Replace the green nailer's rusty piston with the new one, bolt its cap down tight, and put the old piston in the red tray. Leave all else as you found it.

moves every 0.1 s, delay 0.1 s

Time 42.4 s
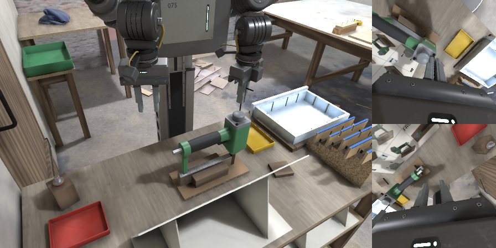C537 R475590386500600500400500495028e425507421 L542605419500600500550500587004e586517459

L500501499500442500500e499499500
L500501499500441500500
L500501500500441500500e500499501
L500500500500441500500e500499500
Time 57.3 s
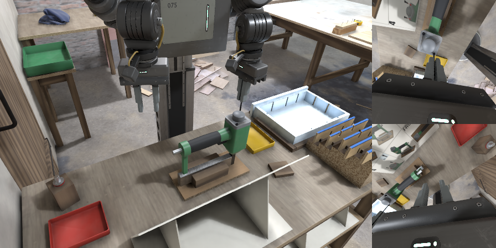C537 R475590385500600500400500495028e425507421 L542603419500600500465500594004e584513461

L499500500500563500500
L499499501500563500500e492487506
L500499502500563500500
L501500502500563500500
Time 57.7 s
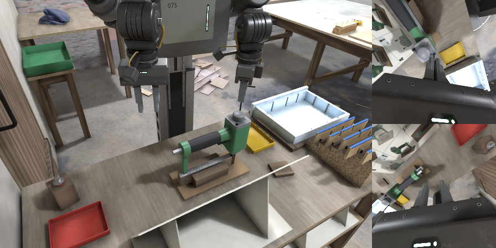C537 R475590385500600500400500495028e425507421 L542603419500600500551500586004e581508463

L501500501500563501500e491488506
L501500500500563501500
L501499500500564500500e494492504
L501499500499563500500
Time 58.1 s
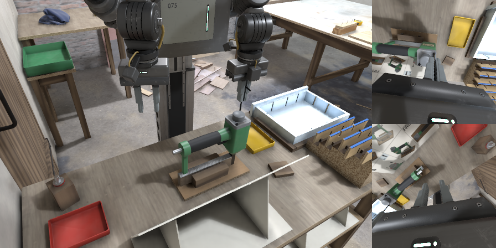C537 R475590385500600500400500495028e425507422 L542603419500600500599500515004e578504465

L501500500500563500500e500500500
L500500500500563500500e501501499
L500500500500564500500e500501499
L500500500500563500500e500500500
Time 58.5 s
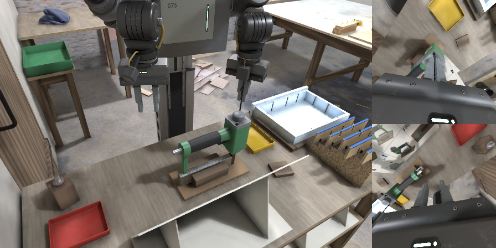C537 R475590385500600500400500495028e425507421 L543603419500600500574500433004e577503465

L500500500500563500500
L500500500500563500500e499499500
L500500500500564500500e502502499
L501500499500564500500e502502499
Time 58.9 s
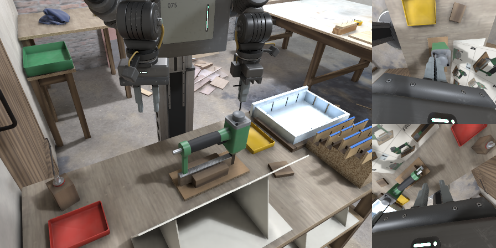C537 R475590385500600500400500495028e425507421 L543603419500600500495500400004e577503465

L501500499500563500500e499500500
L500499500500563500500
L499500500500551500500
L499500500500528500500
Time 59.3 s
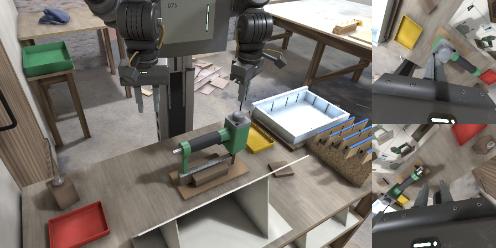C537 R475590385500600500400500495028e425507421 L543603418500600500423500436004e576502466

L499502500
L500504500
L500505500
hold
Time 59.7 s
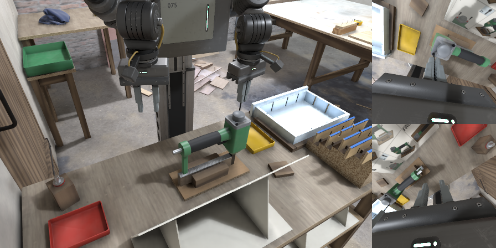C537 R475590386500600500400500495028e425507421 L542604418500600500418500442004e575502465

hold
hold
L501503500
L501502500
L502502500
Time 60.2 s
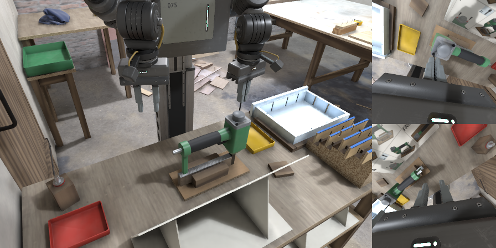C537 R475590386500600500400500495028e425507421 L542604418500600500418500442004e575502465

hold
L503502500
hold
L501501500
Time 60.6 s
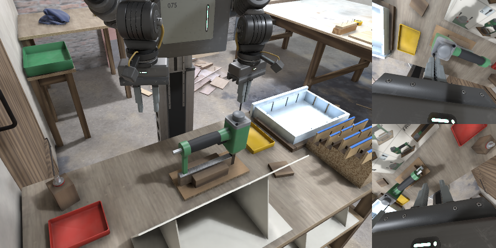C537 R475590385500600500400500495028e425507421 L543604418500600500418500442004e576503465

L500502500
hold
hold
L500501500500476500500
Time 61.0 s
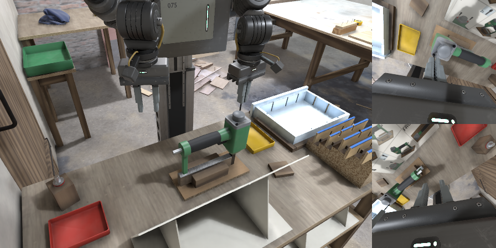C537 R475590386500600500400500495028e425507421 L543604418500600500419500442004e576503465

L500501500500453500500
L500501500500440500500
L500501500500439500500
L500501500500438500500
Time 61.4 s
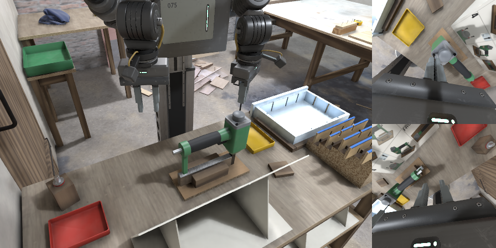C537 R475590386500600500400500495028e425507421 L543604419501600500468500405004e579507463

L500500500500438500500
L500500500500439500500
L500500500499439500500
L500501501499439500500e509510497
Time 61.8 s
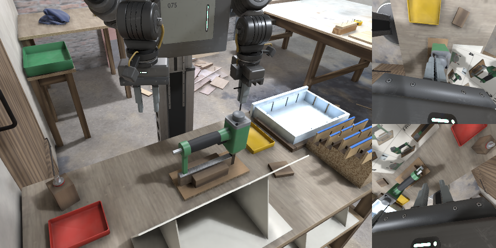C537 R475590385500600500400500495028e425507421 L543604419501600501551501414004e583512461

L500501501499439500500
L500501500500439500500
L500501500500439500500
L500501500500439500500e505510496
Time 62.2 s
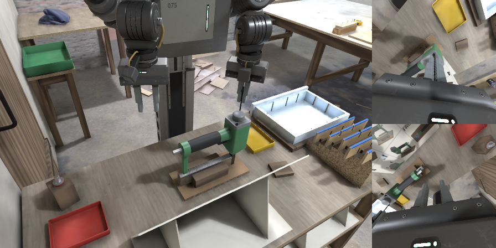C537 R475590386500600500400500495028e425507422 L543604419500600501598500481004e586516459

L500501500500439500500e501502499
L500501500500439500500
L500501500500439499500e498499500
L500501500500438499500e498500500
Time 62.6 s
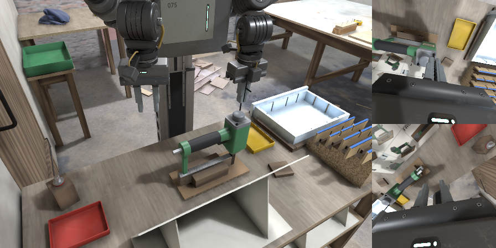C537 R475590386500600500400500495028e425507421 L542604419499600500578500562004e587517459

L500501500500439500500e498498500
L500501500500438500500e499501499
L500501500500439500500e499501499
L500501500500439500500e498501499
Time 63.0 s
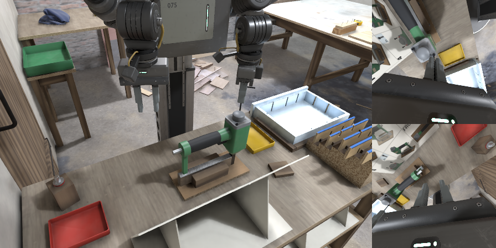C537 R475590386500600500400500495028e425507421 L542604419500600499504501600004e587517459

L500501500501439500500e498500499
L500501500501439500500e498499500
L501501500500441500500
L501501500500450500500
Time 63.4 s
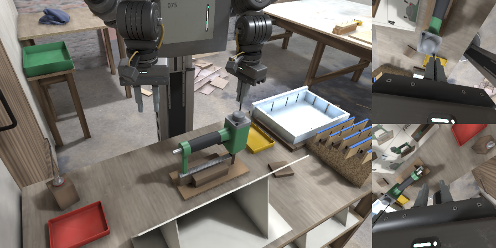C537 R475590385500600500400500495028e425507421 L542604419500600500428500569004e586517459

L501500500500463500500
L501498500501480500500
L500495500500497500500
L500495501500524500500
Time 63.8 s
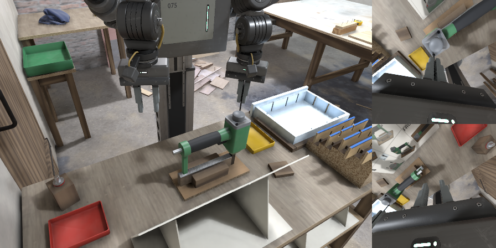C537 R475590385500600500400500495028e425507422 L542604418500600500405500532004e587519458

L500496501499548500500
L500499501500560500500
L500499500500563500500e494487505
L500500500500563500500
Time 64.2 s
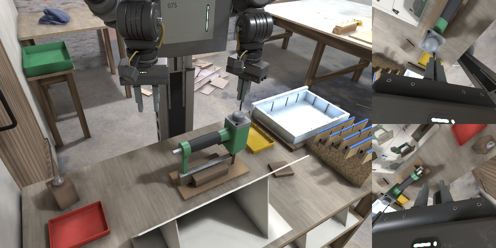C537 R475590386500600500400500495028e425507422 L542603419500600500443500582004e586516460

L500499500500564500500
L500500501500563500500
L500499501499563500500e492486506
L500500501499563500500
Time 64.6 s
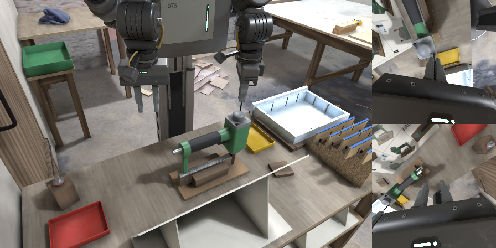C537 R475590385500600500400500495028e425507422 L542603419500600500529500596004e583511462

L500499501500563500500
L500499501500563500500e491487505
L501500500500563500500
L501500500500564500500
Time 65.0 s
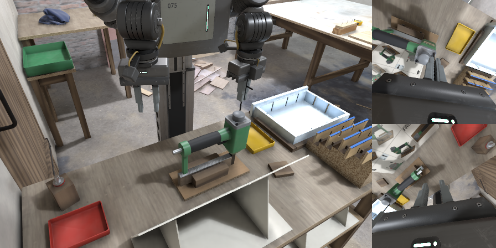C537 R475590385500600500400500495028e425507421 L542603419500600500592500539004e579505464

L501500501500563500500
L501499500500564500500e496495503
L501500500500564500500e500500500
L500500500500564500500
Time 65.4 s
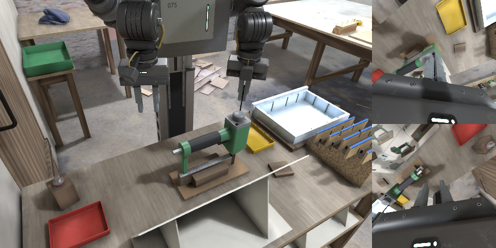C537 R475590386500600500400500495028e425507421 L543603419500600500588500453004e577503465

L500500499500564500500e500501500
L500500500500564500500e501502499
L500500500500563500500e501501499
L501500500500563500500e498498501
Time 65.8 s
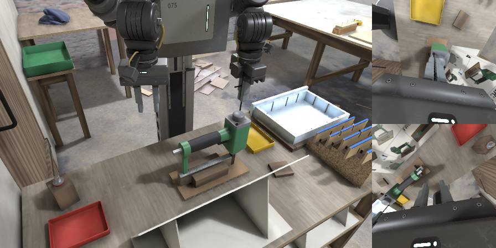C537 R475590385500600500400500495028e425507421 L543603419500600500519500402004e577503465

L500500500500563500500e500501499
L499500499500564500500
L499500499500560500500
L500501500500539500500
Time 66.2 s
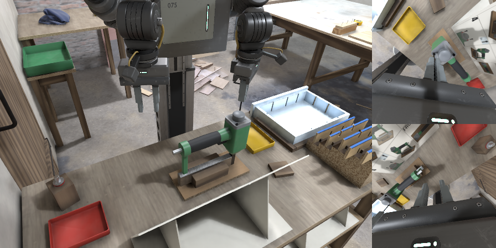C537 R475590385500600500400500495028e425507421 L543603418500600500436500423004e576502465

L500501501500515500500
L501503501
L501504500
L500503500500500500500
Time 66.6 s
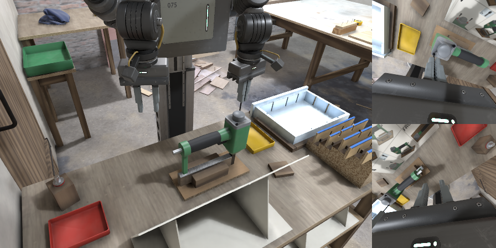C537 R475590385500600500400500495028e425507421 L543604419500600499420500440004e576502465

L500502500
hold
hold
L501501500500477500500
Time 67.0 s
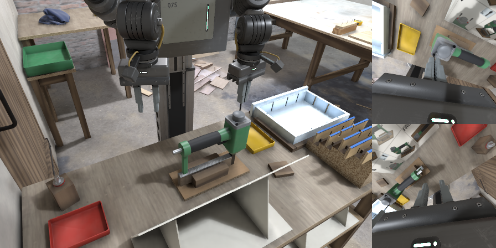C537 R475590386500600500400500495028e425507421 L543604419500600500420500440004e575502465

L501501500500453500500
L501501500500440500500
L501500500500438500500
L500500500500438500500
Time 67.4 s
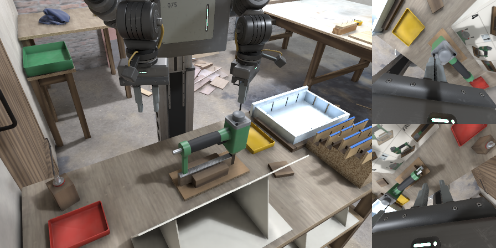C537 R475590386500600500400500495028e425507421 L543604419501600500469500405004e579506463

L500500500500438500500
L500501500500439500500
L500501500499440500500
L500501500499439500500
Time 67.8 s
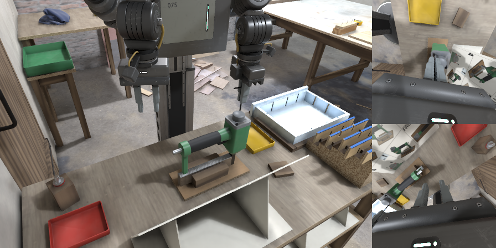C537 R475590386500600500400500495028e425507421 L543604419500600501551501414004e583511461

L500501500499439500500e508511497
L500501500500439500500
L500501500500439500500
L500501500500439500500e505510496
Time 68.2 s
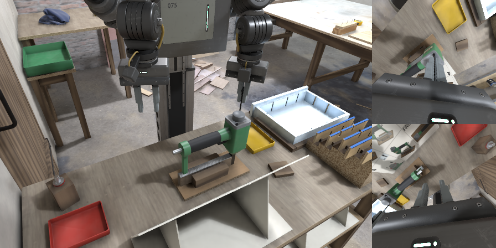C537 R475590386500600500400500495028e425507422 L543604419500600501598500482004e586516459

L500501500500439500500e501502499
L500501500500439500500
L500501500500439499500e498499500
L500501499500439499500
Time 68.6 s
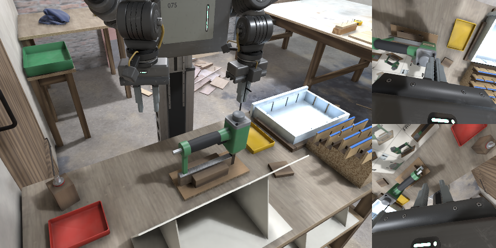C537 R475590386500600500400500495028e425507421 L542604419499600500578500563004e587517459

L500501499500439499500e498498500
L500501499500439500500e499499500
L500501499500440500500e499499500
L500501499500439500500e499500500
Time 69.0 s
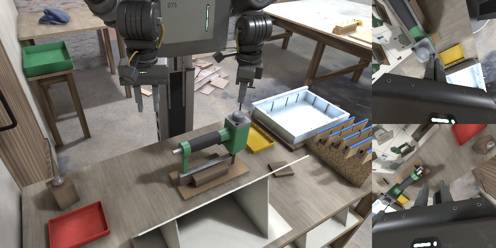C537 R475590386500600500400500495028e425507421 L542604419499600500505500600004e586517459

L500501499500439499500e499500500
L501501500500439499500e499499500
L501500500500441500500
L501501500500451500500
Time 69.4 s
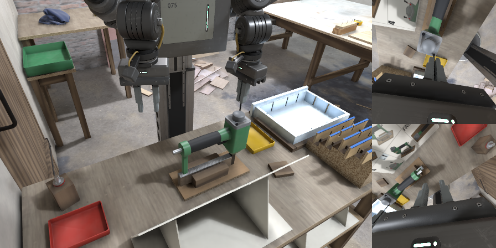C537 R475590385500600500400500495028e425507421 L542604418500600500428500569004e587517459

L501500500500464500500
L500498500500480500500
L500495501500496500500
L499494501500523500500
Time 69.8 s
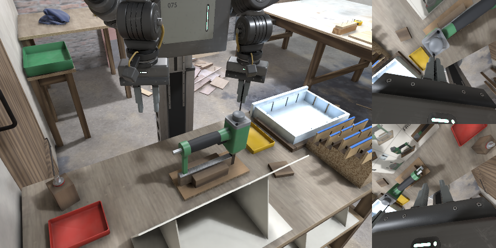C537 R475590385500600500400500495028e425507421 L542604418500600500405500533004e587519458

L499496501500547500500
L499499501500560500500
L500500500500561500500e494487505
L500500500500561500500
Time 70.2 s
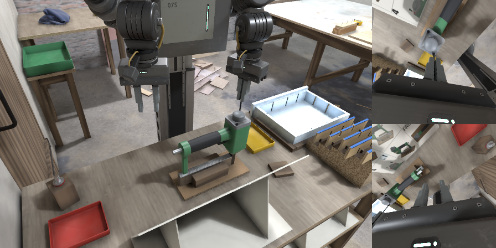C537 R475590386500600500400500495028e425507421 L542603419500600500444500583004e586515460

L500499500500562500500
L500499501499563500500
L500499501499562500500e493487506
L501500501500563500500
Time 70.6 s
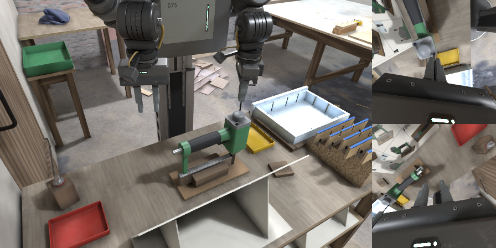C537 R475590385500600500400500495028e425507421 L542603419500600500527500596004e583511462

L501500501500558500500
L500501501500538500500
L500502500500515500500
L500504500500503500500
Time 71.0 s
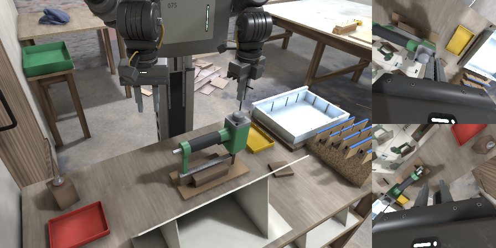C537 R475590385500600500400500495028e425507422 L542603419500600500580500560004e581508463

L500505500
hold
hold
L500501500
